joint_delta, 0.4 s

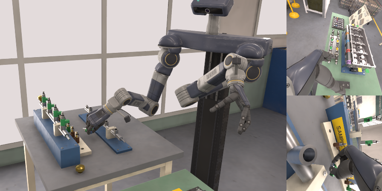R joints 45 21 -46 98 -19 -78 -2, 508 -372 39, -7 -54 -84, 99 -14 0, 1, tips 15 36 124, 16 60 125, 7 45 63, -10 43 56, -22 42 51. L joints -46 67 56 124 -62 -97 49, 475 268 273, 66 -31 -68, -6 -93 36, 96, tips 15 12 123, 21 -106 124, 4 -106 125, -13 -107 122, -28 -104 102. Torso joints 638. Base. Camera 1414 557 647, -78 -54 -31, -58 81 4

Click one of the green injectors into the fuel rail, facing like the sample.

R476511494455465490578499t502513496i502488496m500500500r500500500l500500500 L500500500501500500499500 B500500500
